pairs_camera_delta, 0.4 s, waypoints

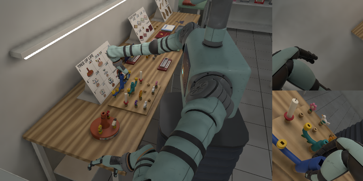R -95 -80 1453, -23 72 65, 91 41 -13, 24, tips 12 18 104, 18 55 106, 4 54 105. L -123 301 798, -42 70 58, 90 40 17, 81, tips 13 10 103, 18 -89 104, 3 -90 105. Base. Camera 925, 0 -80 -60

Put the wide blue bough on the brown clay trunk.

R: position x=+0 y=-22 z=-16 rotation rx=+0.0 ry=-0.1 rz=+0.1 grip=-15 thumb thumb_x=+1 thumb_y=+16 thumb_z=-3 index index_x=-1 index_y=-10 index_z=-3 middle middle_x=+0 middle_y=-5 middle_z=-2 | L: position x=+0 y=+0 z=+0 | base forward=+0 left=+0 turn_left=+0.0
